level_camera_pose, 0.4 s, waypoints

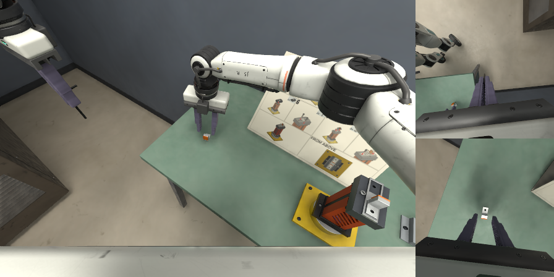R -5 492 394, 0 100 -1, 96 0 -29, 42. L -349 302 337, 0 100 0, -83 0 55, 4. Base. Head 0 54. Camera 1358, 0 81 58, 100 0 0
R499623348500600499596500471042 L413576334500600500417500555004 B500500500 E500500

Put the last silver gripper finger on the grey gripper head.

R499625349500600500596500471047 L413576334500600500417500555000
